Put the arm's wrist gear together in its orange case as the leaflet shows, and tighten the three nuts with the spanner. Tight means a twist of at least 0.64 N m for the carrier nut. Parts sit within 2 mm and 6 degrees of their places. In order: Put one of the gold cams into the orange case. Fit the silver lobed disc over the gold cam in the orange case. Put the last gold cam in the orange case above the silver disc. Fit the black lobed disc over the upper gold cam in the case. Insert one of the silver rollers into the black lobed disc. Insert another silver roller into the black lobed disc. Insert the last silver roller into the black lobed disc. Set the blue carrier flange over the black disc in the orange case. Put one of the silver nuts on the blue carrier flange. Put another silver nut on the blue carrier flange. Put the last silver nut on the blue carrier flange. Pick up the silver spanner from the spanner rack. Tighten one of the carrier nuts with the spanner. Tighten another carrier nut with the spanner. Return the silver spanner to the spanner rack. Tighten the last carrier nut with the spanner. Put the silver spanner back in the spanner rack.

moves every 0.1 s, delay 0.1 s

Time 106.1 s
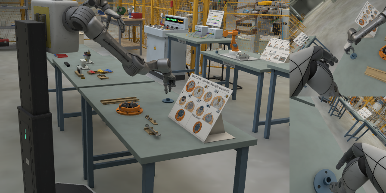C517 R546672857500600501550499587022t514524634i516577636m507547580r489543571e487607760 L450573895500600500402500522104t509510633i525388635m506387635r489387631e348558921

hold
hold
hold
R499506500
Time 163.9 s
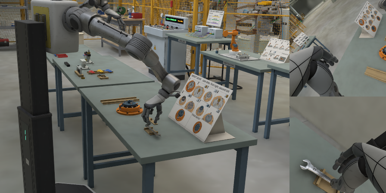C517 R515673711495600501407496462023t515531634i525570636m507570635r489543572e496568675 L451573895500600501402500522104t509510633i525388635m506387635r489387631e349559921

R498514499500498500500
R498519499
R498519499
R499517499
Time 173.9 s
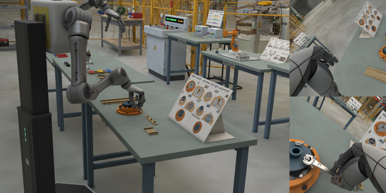C517 R493672774504600502595496531008t517538634i526562635m507563635r489547560e420631690 L451573895500600500402500522104t509510633i525388635m506387635r489387631e349559921

R485499495500519500500t499520493
R482499496500523500500t499520493
R480500498500526500500t499520493e475508530
R478501500500528500500t499520493e489507525
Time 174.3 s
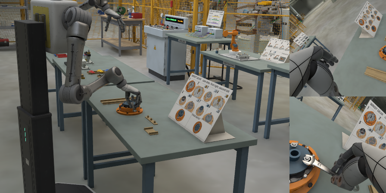C517 R486672773504600502600496501008t517538634i526562635m507563635r489547560e408634701 L450573895500600501402500522104t509510633i525388635m506387635r489387631e349559921

R479500502499528500500t499520493e498506524
R480499503499528501500t499520493e501506527
R480500506500528501500t499520493e495506534
R481500508500527500500t499520493e486506541
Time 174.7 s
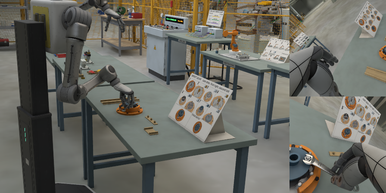C517 R477672774504600500592496461008t517538634i526562635m507563635r489547560e405636712 L450573895500600500402500522104t509510633i525388635m506387635r489387631e349559921

R482499509499526500500t499520493e487504542
R486499508499522501500t499520493e498503534
R489499508499518501500t499520493e508502523
R493500502500511501500t499520493i497488496e509502511
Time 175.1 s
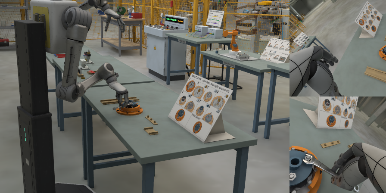C517 R470672778504600498573496431008t517538634i526562636m507563635r489547560e403637725 L450573895500600500402500522104t509510633i525388635m506387635r489387631e349559921

R496500495500503500500t499520493
R496499490500499500500t499520493
R495498488t499520493
R499497485500494501500t499520493
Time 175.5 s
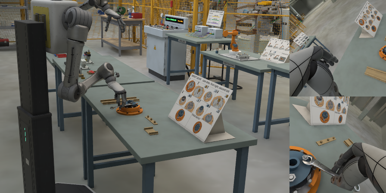C517 R469672776504600498569496427008t516538634i525562636m507563635r489547560e402637722 L450573895500600500402500522104t509510633i525388635m506387635r489387631e349559921

R508494483500484500500t499520493i498489496
R519494482500474500500t499520493e523495452
R529497483500466500500t499520493e536491441
R535499487501461500500t499520493e545485438
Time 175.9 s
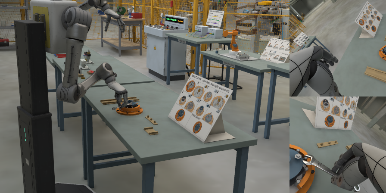C517 R474670770504600498586496450008t516538634i525562636m507563635r489547560e411635703 L450573895500600500402500522104t509510633i525388635m506387635r489387631e349559921

R537499492501459500500t499520493e551479440
R538498498501459500500t499520493e556473446
R537498504501460500500t499520493e560468454
R535498510501460500500t499520493e564464463
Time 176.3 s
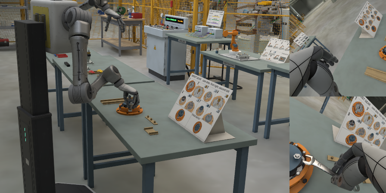C517 R490670768503600500600497508008t516538634i525562636m507563635r489547560e435624681 L450573895500600500402500522104t509510633i525388635m506387635r489387631e349559921

R534499515502459500500t499520493e566462472
R532498520502459500500t499520493e568459483
R528497524502460500500t499520493e569458495
R523499527502461501500t499520493
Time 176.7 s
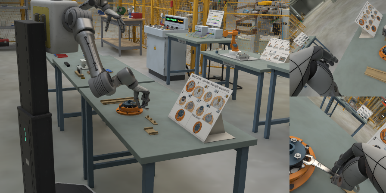C517 R503670775503600502577497563008t516538634i525562636m507563635r489547560e463607673 L451573895500600501402500522104t509510633i525388635m506387635r489387631e349559921

R518500529502463501500t498520493
R512500527502468500500t498520493
R504501521501475500500t498520493
R500501514501483501500t498520493
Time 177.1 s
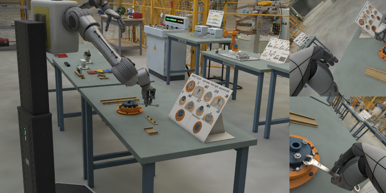C517 R510672787501600504536496593008t516538634i525562636m507563635r489547560e485594680 L451573895500600501402500522104t509510633i525388635m506387635r489387631e349559921

R499500506t498520493m499493497
Rt498520493
Rt498520493
Rt498520493
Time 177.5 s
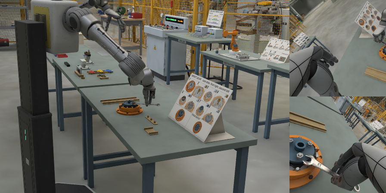C517 R510672789500600504527496596008t516538634i525562636m506563635r489547560e488592682 L451573895500600501402500522104t509510633i525388635m506387635r489387631e349559921

Rt498520493
Rt498520493
R499499501t498520493
Rt498520493
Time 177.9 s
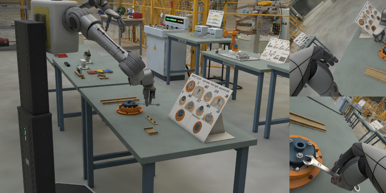C517 R510672790499600504527496596008t516538634i525562636m506563635r489547560e488592682 L451573895500600501402500522104t509510633i525388635m506387635r489387631e349559921

Rt498520493
Rt498520493
Rt498520493
R499498500t498520493
R500498500501499501500t497520493
R500498499501499503500t497520493
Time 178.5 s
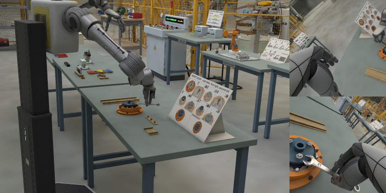C517 R510672790499600505527496596008t516538634i525562636m506563635r489547560e489591682 L451573895500600501402500522104t509510633i525388635m506387635r489387631e349559921

Rt497520493
R498498499t497520493
R496498499t497520493
R495499499t497520493
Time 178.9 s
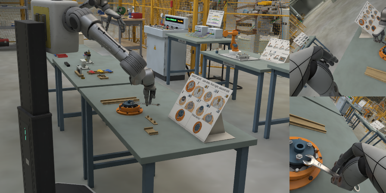C517 R510672790497600505526496596008t516538634i525562636m506563635r489547560e489590682 L451573895500600501402500522104t509510633i525388635m506387635r489387631e349559921

R493499499t497520493
R491499500t497520493
R491499500t497520493m500493497
R492499499500501500500t497520493
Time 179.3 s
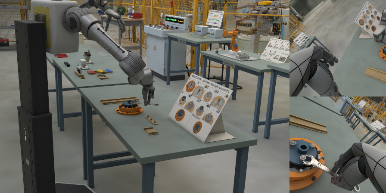C517 R507672790497600505526496596008t516538634i525562636m506563635r489547560e488592681 L451573895500600501402500522104t509510633i525388635m506387635r489387631e349559921

R494499495500506500500t497520493
R495500491500512501500t497520493
R494499487500518500500t497520493
R492500484500522500500t497520493
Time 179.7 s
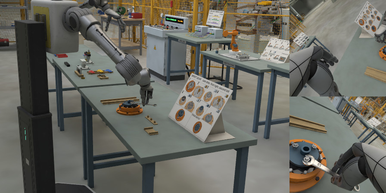C517 R505672787496600505538496593008t516538634i525562636m507563635r489547560e479598677 L451573895500600500402500522104t509510633i525388635m506387635r489387631e349559921

R489500482500526499500t497520493
R486500482500529499500t496520493
R485500483500530499500t496520493
R484500485500529499500t496520493e450531506
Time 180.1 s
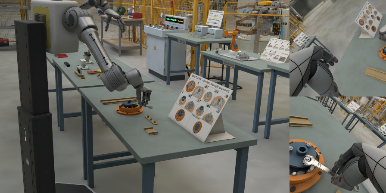C517 R500672780499600507571496571008t516538634i525562636m507563635r489547560e458611674 L451573895500600500402500522104t509510633i525388635m506387635r489387631e349559921

R482501487500529500500t496520493e451530512
R479500489499530500500t496520493i499489496e450530518
R478500491499530499500t496520493e451529524
R478499494499529499500t496520493e453527529
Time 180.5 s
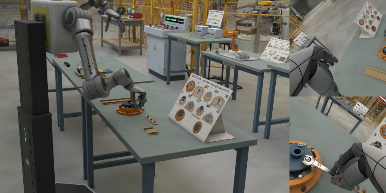C517 R493672774502600507594496534008t516538634i526562636m507563635r489547560e436623680 L451573895500600500402500522104t509510633i525388635m506387635r489387631e349559921

R477500496499529500500t496520493e456524534
R477500499499529500500t496520492e458521538
R477500501499529500500t496520492e461519542
R477500504499529500500t496520493e464516545
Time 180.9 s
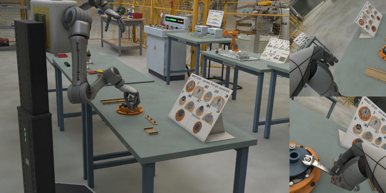C517 R484672773505600505599496491008t516538634i527562636m507563635r489547560e417632694 L450573895500600501402500522104t509510633i525388635m506387635r489387631e349559921

R477500506500530500500t496520493e468513548
R479500508500529500500t496520493
R481500510499527500500t496520493
R483500511499525500500t496520493
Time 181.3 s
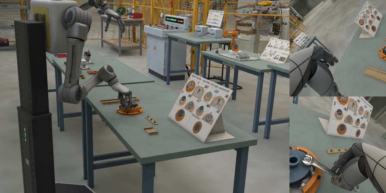C517 R475672775506600503586496449008t516538634i527562636m507563635r489547560e404636714 L450573895500600500402500522104t509510633i525388635m506387635r489387631e349559921

R486500510500521500500t496520493e489502538
R490500508500515500500t496520493e500502525
R494500501t496520493e503501508
R497499493500500501500t496520493
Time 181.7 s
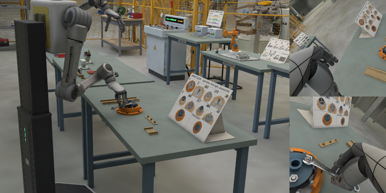C517 R470672779507600501569495428008t516538634i527562636m507563635r489547560e401637724 L450573895500600500402500522104t509510633i525388635m506387635r489387631e349559921

R496499489t496520493
R495498487500497500500t497520493
R502495485500489500500t497520493
R513492483500479500500t497520493
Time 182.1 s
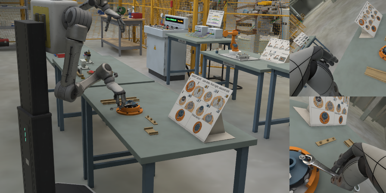C517 R468672774507600501572496431008t516538634i527562636m507563635r489547560e400636717 L450573895500600500402500522104t509510633i525388635m506387635r489387631e349559921

R524494482500470500500t497520493e531494446
R533497484500463500500t497520493e544489437
R537499489501460500500t497520493e552482437
R538499496501459500500t497520493e556476443
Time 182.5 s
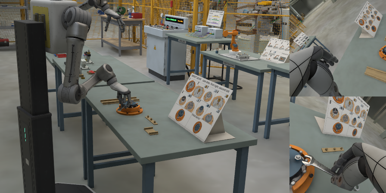C517 R479670768505600503596496471008t516538634i527562636m507563635r489547560e417631692 L450573895500600500402500522104t509510633i525388635m506387635r489387631e349559921

R538498502501459500500t497520493e561470450
R537498507501459500500t497520493e566465458
R536497513501459500500t497520493e569462468
R533498517502460500500t497520493e571459479
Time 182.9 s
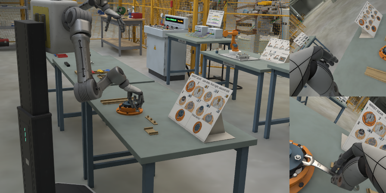C517 R495670770502600505595496532008t516538634i527562636m507563635r489547560e445618674 L450573895500600500402500522104t509510633i525388635m506387635r489387631e349559921

R530498522502460500500t497520493e573457491
R526498526501460500500t497520493e573456503
R521499528501462501500t497520493
R515500528502465501500t497520493
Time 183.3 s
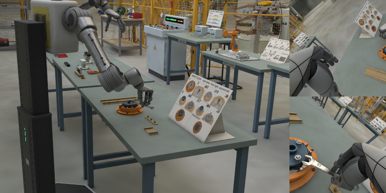C517 R507671780499600505561497579008t516538634i527562636m507563635r489547560e475600675 L451573895500600501402500522104t509510633i525388635m506387635r489387631e349559921

R508501525502471501500t497520493
R502501518501479500500t497520493
R499500510501488500500t497520492
Rt497520492
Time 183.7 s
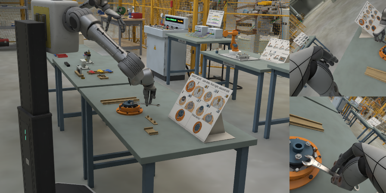C517 R510672789497600505527496596008t516538634i527562636m507563635r489547560e490590682 L451573895500600501402500522104t509510633i525388635m506387635r489387631e349559921

Rt497520492
Rt497520493i497488495
Rt497520493
R499499500500502500500t497520493
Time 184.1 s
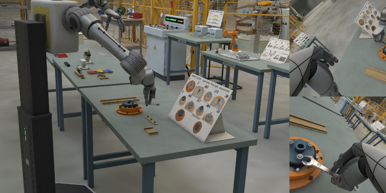C517 R510672790497600505525496597008t516538634i526562636m507563635r489547560e490590683 L450573895500600501402500522104t509510633i525388635m506387635r489387631e349559921

R499500500500503500500t497520493i497489496
R497500500t497520493
R495499500t497520493
R492498500t497520493
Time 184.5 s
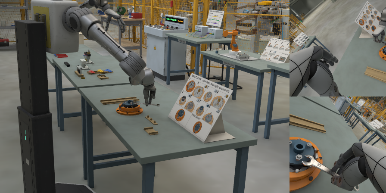C517 R509672790497600505528496596008t516538634i526562636m507563635r489547560e488591682 L451573895500600501402500522104t509510633i525388635m506387635r489387631e349559921

R491499499t497520493
R491499499t497520493
R492499498500501500500t497520493
R494499494500507500500t497520493
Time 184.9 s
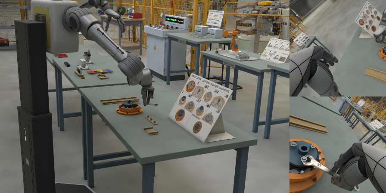C517 R506672790497600506528496596008t516538634i525562636m507563635r489547560e486593681 L451573895500600501402500522104t509510633i525388635m506387635r489387631e349559921

R495499491500513500500t497520493
R494500487500518500500t497520493
R492499484500522499500t497520493
R489499483500526499500t497520493
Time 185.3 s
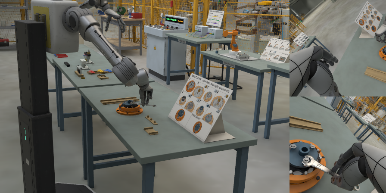C517 R504672786497600506547496588008t516538634i525562636m507563635r489547560e473602676 L451573895500600500402500522104t509510633i525388635m506387635r489387631e349559921

R486500482500529499500t497520493
R485500483500530499500t497520493e449533501
R483500485500530500500t497520493
R482501487500529500500t497520493
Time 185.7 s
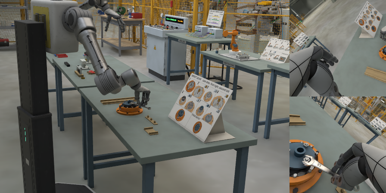C517 R499672778501600507579495561008t516538634i525562636m507563635r489547560e452615675 L450573895500600500402500522104t509510633i525388635m506387635r489387631e349559921

R480500489499529499500t497520493
R478500491499530499500t497520493
R477500494499530500500t497520493e455525530
R477500496499530500500t497520493e459522534
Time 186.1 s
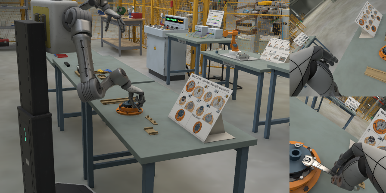C517 R491672773503600506598496521008t516538634i525562636m507563635r489547560e430627684 L451573895500600500402500522104t509510633i525388635m506387635r489387631e349559921

R478500499499529500500t497520493e460521539
R478500501499529500500t497520493e462519543
R477500504499530500500t497520493e465515546
R477500506499530500500t497520493e469512548
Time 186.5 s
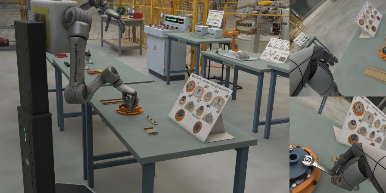C517 R482672773505600504597496477008t516538634i525562636m507563635r489547560e413634700 L450573895500600500402500522104t509510633i525388635m506387635r489387631e349559921

R479499508499529500500t497520493
R482499509499527500500t497520493
R484500510500525500500t497520493
R486501510500521500500t497520493e495503534
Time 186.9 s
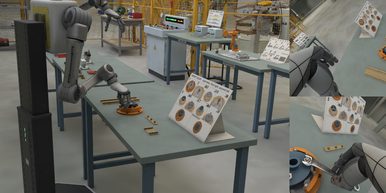C517 R473672776507600501580496440008t516538634i525562636m507563635r489547560e402637720 L450573895500600500402500522104t509510633i525388635m506387635r489387631e349559921

R490500507500516500500t497520493e506503522
R494500500t496520493e503501509
R496499493500500501500t496520493e495499499
R495499489t496520493
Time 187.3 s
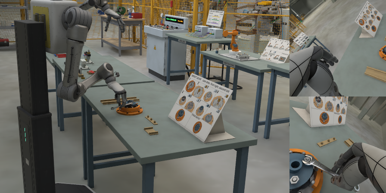C517 R469672778507600500567496426008t516538634i525562636m507563635r489547560e401637724 L451573895500600500402500522104t509510633i525388635m506387635r489387631e349559921

R496498487500497500500t496520493
R503494484499489500500t496520493
R513492483500480500500t496520493
R525494483500470500500t496520493e528494447
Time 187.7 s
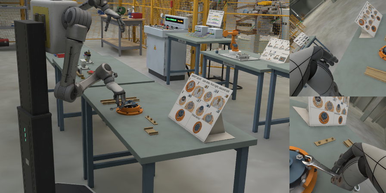C517 R471670772506600500579495438008t516538634i525562636m507563635r489547560e402636713 L450573895500600500402500522104t509510633i525388635m506387635r489387631e349559921

R532498485500463500500t496520493e541489437
R536499489501460500500t496520493e550483436
R538499495501459500500t496520493e555477441
R538498501501459500500t496520493e560471449
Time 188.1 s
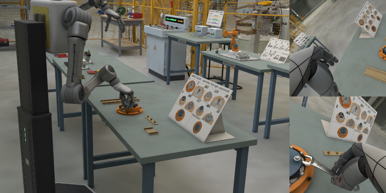C517 R484670767505600503599496484008t516538634i525562636m507563635r489547560e423629687 L450573895500600500402500522104t509510633i525388635m506387635r489387631e349559921

R536498507501460500500t496520493e564466457
R535499512502460500500t496520493e568463467
R534498518502459500500t496520493e570460477
R530498523502459500500t496520493e572458489
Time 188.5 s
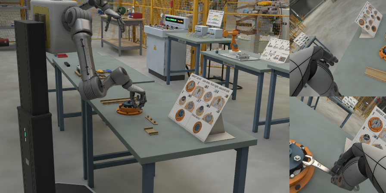C517 R499671772502600505590496543008t516538634i525562636m507563635r489547560e451614673 L450573895500600500402500522104t509510633i525388635m506387635r489387631e349559921

R525497526501460500500t496520493
R521499528501462501500t496520493
R515500528502465501500t496520493
R508501523502472501500t496520493
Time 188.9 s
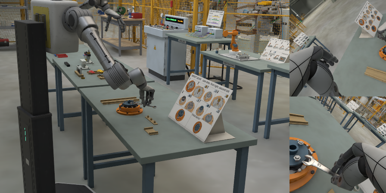C517 R509671783499600505552496586008t516538634i525562636m507563635r489547560e479597677 L451573895500600501402500522104t509510633i525388635m506387635r489387631e349559921

R501502518501479501500t496520493
R499500510501488500500t496520493
R499498503t496520493
Rt496520493
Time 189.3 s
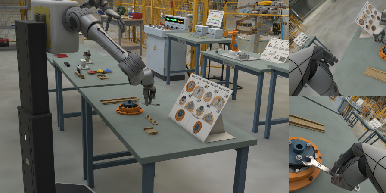C517 R510672790497600505528495596008t516538634i525562636m507563635r489547560e488591682 L451573895500600501402500522104t509510633i525388635m506387635r489387631e349559921

Rt496520493
Rt496520493
R498500501500499501500t496520493
R495500501t496520493i498489496
